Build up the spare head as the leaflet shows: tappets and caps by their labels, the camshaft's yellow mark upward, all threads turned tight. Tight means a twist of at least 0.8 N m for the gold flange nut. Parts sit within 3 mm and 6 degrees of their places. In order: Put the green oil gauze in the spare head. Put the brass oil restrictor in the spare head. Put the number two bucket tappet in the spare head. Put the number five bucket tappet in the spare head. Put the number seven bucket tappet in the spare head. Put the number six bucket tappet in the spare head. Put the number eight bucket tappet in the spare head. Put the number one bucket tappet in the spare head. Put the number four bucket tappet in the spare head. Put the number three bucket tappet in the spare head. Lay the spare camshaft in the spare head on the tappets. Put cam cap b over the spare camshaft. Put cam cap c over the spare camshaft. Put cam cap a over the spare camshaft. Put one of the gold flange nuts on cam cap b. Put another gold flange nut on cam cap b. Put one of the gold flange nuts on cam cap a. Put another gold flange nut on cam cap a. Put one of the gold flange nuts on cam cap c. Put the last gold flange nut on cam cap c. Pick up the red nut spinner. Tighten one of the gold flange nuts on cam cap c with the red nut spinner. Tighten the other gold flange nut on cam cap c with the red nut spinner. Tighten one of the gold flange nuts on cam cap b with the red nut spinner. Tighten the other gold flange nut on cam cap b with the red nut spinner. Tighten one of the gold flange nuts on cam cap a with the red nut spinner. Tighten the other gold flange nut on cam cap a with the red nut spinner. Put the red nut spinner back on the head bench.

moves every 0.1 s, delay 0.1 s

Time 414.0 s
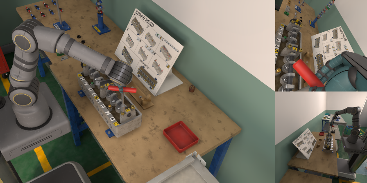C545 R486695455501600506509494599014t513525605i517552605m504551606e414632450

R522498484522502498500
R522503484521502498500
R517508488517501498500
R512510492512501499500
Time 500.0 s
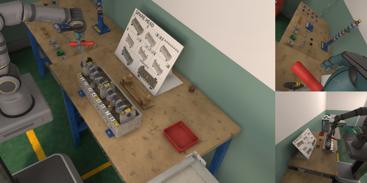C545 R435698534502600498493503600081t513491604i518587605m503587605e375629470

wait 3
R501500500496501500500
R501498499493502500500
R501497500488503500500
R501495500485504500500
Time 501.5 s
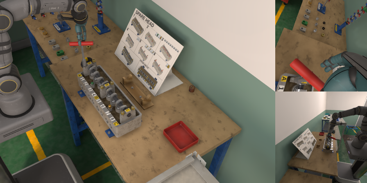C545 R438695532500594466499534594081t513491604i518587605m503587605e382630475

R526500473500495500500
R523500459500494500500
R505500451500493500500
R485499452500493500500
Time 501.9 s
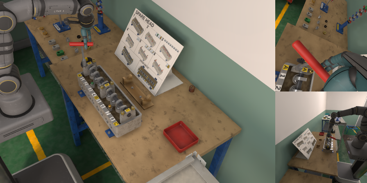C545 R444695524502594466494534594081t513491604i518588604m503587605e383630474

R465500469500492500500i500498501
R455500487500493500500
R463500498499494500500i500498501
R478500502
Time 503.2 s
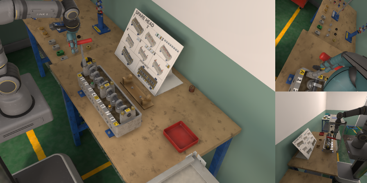C545 R429695521507594466483535592081t513491604i517586605m503586606e372629470

R539501534501492500500
R551501514501492500500m501502499
R551501487500492500500
R541500466500493500500
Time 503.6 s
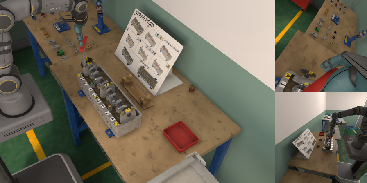C545 R438695531509594467476535591081t513491604i517586605m504587605e383630475

R517500453500493500500
R493500451500493500500m499499500
R469500464500492500500
R455500483500492500500m499499501
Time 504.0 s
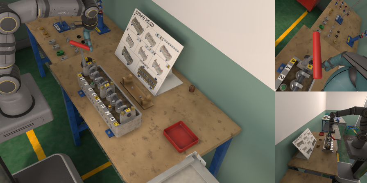C545 R446696519511594467469534588081t513491604i517587605m504589605e385630474

R455500510500492500500i501501500
R464500532500492500500
R487500547500493501500
R510501551500493501500
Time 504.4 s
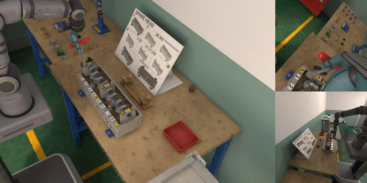C545 R433696519515594469461534586081t513491604i518587605m503586606e375629471

R533501540500493501500
R549501521500492500500m500501499
R551501495500492500500m500501499
R544500471500492499500
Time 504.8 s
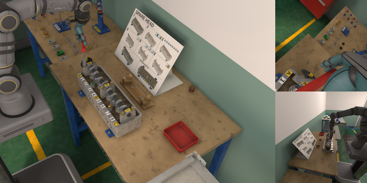C545 R442696532517594470453535581081t513491604i518588605m504588605e391632478

R522500456501493499500
R500500450501493499500
R474500461500493500500i499498501
R458500478500492500500
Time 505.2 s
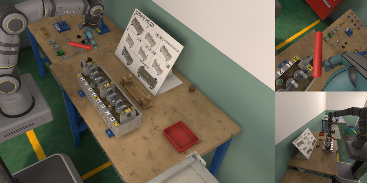C545 R448696520520594472447534578081t513491604i518589604m504588605e388631474

R454500505499492500500
R460500527499492501500
R480500545499492501500
R503501551500492501500
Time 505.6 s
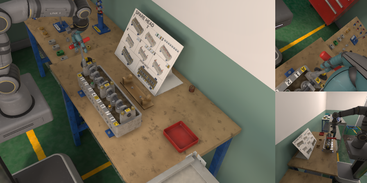C545 R435696521522594473441535573081t513491604i517586605m503587605e381629473

R528501543500492500500m500501501
R545501527501493500500
R551501502501493500500
R547500478501493500500
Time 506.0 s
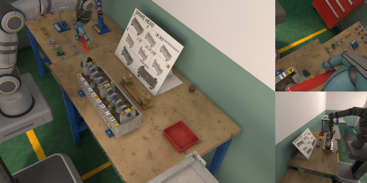C545 R441696533524594475435535568081t513491604i517586605m504588605e391633479

R528500459500492500500
R506500450500492499500i500501500
R480500458500492499500
R461500473500493500500m500499499
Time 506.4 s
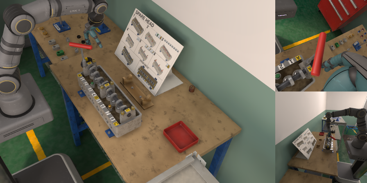C545 R452696524525594477430534562081t513491604i517586605m503588606e396634478

R453500499500493500500i501501500
R456500522499493501500
R474500542499492501500m500501500
R493501551499493501500
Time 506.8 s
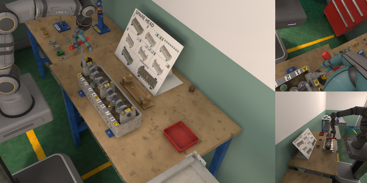C545 R438696522528594480425535556081t513491604i518588605m503586605e385630475

R507501544500494500500m500502500
R512502530501496501500
R508504513504498505500
R503508502507499510500
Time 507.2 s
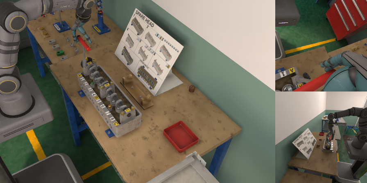C545 R439697534529594481421534551081t513491604i518587605m504588605e392633479

R498513496510500515500
R496516493512500518500
R495517492512500519500m500499500e517506492
R495515493511500518500
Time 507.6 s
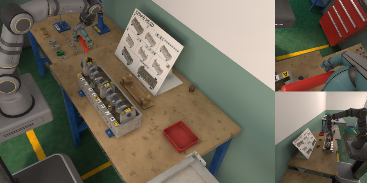C545 R438700535516598489417519553081t513491604i518587605m504588605e396634479

R497510495508500513500
R498506497
hold
hold
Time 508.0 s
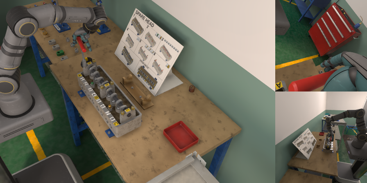C545 R436704533500600500416500554081t513491604i518587605m504587605e400636477

hold
hold
hold
Re496499506
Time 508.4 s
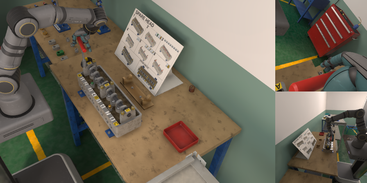C545 R436704533500600500416500554081t513491604i518587605m504587605e400636477

Re493498510
Re491498513
Re491499513
R501499500500503500500
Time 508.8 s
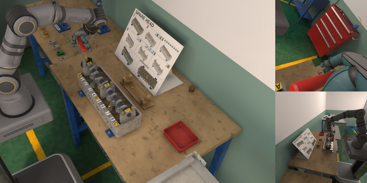C545 R436704533500600500416500554081t513491604i518587605m504587605e399636479

R501499500500515500500e486495503
R501499500500529500500
R500500499500542500500
R500499499500550500500
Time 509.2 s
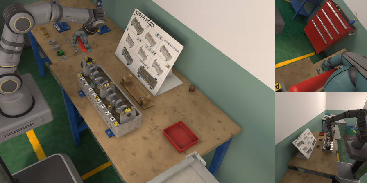C545 R436704534500600500423500563081t513491604i518587605m504587605e395635481

R500500499500555500500
R500499499500556500500
R501500499500557500500
R501499499500555500500
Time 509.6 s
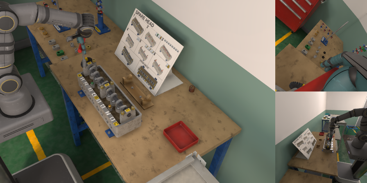C545 R436704534500600499469501595081t513491604i518587605m504587605e383630474

R501499499501548500500
R501499500501539499500
R501499500501533499500
R501499500500530499500
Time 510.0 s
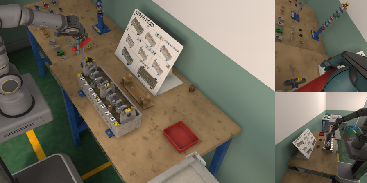C545 R436704533500600500523500597081t513491604i518587605m504587605e372629468

R501499500500529500500
R500500500500529500500
R501500500500529500500
R501500500500529500500
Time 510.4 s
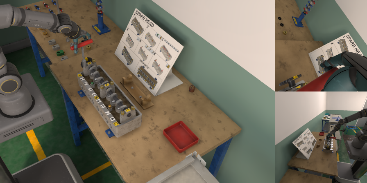C545 R436704533500600499552500585081t512491604i518587605m504588605e367629466

R501500500500529500500
R501500500501530500500
R501500499501530500500t504502501i500499500m496497501
R501500499501529500500t505509503i499494502m496494502
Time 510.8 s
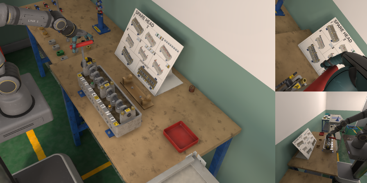C545 R436704534500600499577500563081t507490603i518587605m508592604e361629468

R500500499500525500500t506516504i499490502m497490502
R500500499500520500500t508520505i497489502m499488502
R500500498500516500500
R500500498500514500500t512514504
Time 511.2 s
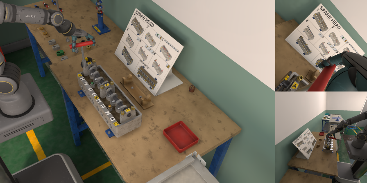C545 R436704534500600500590500544077t500496603i522580607m504592604e359630471

R499500498500513500500t513507503i496498500m500490501
R499500498500513500500t514503503i496500500m499491501
R499500498500514500500t514500502i495501499m499492501
R499500498500514500500t515499502i495502499m499493501
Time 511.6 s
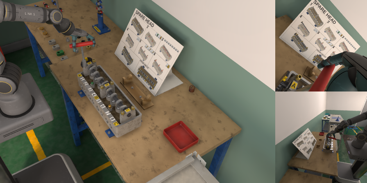C545 R436704534500600500594500535076t498497603i523580606m504591604e359630473

R501500500500497500500
hold
hold
Rt512499502
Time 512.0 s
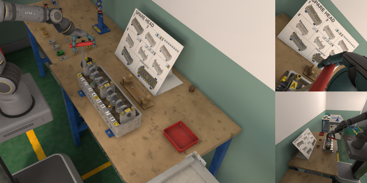C545 R437704534500600499593501536076t500497603i522580606m503590604e359630472

hold
R499499500500504500500t511499502i496503500
R499499500500506500500t511500502m501496501
R499499500500508500500t511500502i496503500
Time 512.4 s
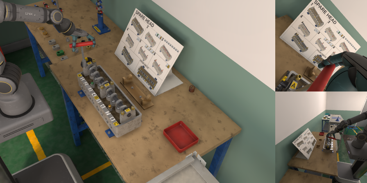C545 R437704534500600499593501538080t501493603i522582606m502589604e360630472

R500500500501509500500
hold
R499500499
R499500499500505500500t514503503i495499500m501495501
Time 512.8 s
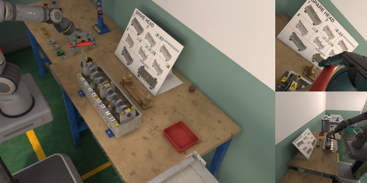C545 R437704534499600500594501533081t498492601i523584606m503590604e359630473

hold
Rt515504504
Rt515503504
hold
R500499499500497500500t515506504i495498500m500493501
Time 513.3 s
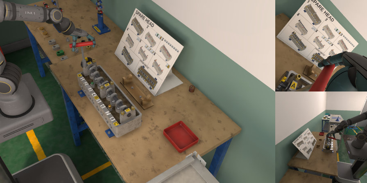C545 R437704534499600500594501533081t497493602i523583606m503590604e359630473

R499499499500485500500t515512505i495494501m500491501
R499498499500471500500t514518505i495490501m501489501
R500496499500459500500
R500494499500450499500t508514503i497492501m502490501
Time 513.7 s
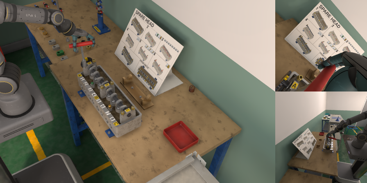C545 R436704534499600499586501550067t506502606i520577607m502586605e360629471

R501493499500443499500t505509501i498494500m501492501e529497483
R502492499501438499500t503506500m500494500
R502493500501448499500
R503495501502466499500t501503499i500498500m500497500
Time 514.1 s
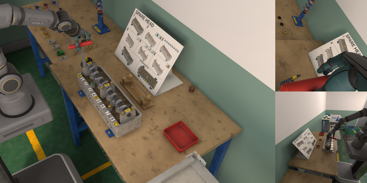C545 R436702533500600498542502591046t512514607i517570607m503577606e368629465

Rt500483497i500508498m500497500
R501498500501494500500t500488498i500502499m500492500
Rt500495498i500498499m500488500
Rt500505499i500491499m500489500
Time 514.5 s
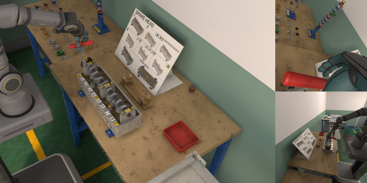C545 R437701533501600500522500598053t513505605i517572606m503569606e372628466

Rt500509499i500491499m500495499
Rt500509500i500496500m500497500
Rt500504500i500496500
R501500500500498500500t500504500i500495500m500496500
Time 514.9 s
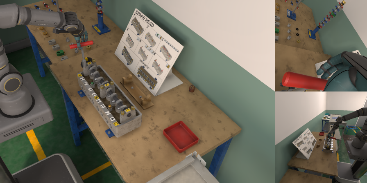C545 R436701533501600500522500598037t513514605i517564605m503563605e372628466

R500499499500482500500t500504500m500495500
R499499499500463501500t500504500i500495500m500495500
R499499499500450501500t500505500i500495500m500495500
R499498499500447501500t500505500i500495500m500495500
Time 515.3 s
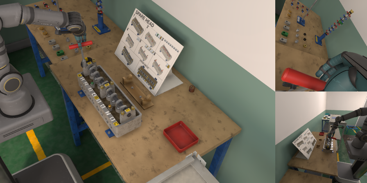C545 R436701533500600499493501600027t513518605i517558605m503557605e377629470

R500499499501460501500t500505500i500495500m500495500
Rt500505500i500495500m500495500
Rt500505500i500495500m500495500
R500499499500497500500t500505500i500495500m500494500
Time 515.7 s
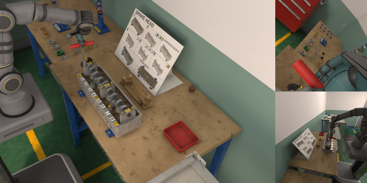C545 R436700533500600500460500592018t513523605i517553606m503553606e383630475

Rt500503499i500498499m500499499
Rt500507498i500496499m500499499
Rt500509497i500496498
R501500500t500509498i500495499m500497499
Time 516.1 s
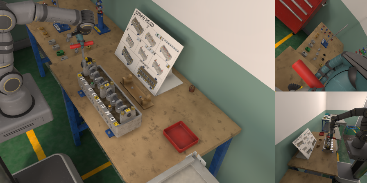C545 R436700533500600500459500591016t513524605i518552606m503552606e383630476

Ri500494498
Rm500496498
hold
hold
hold
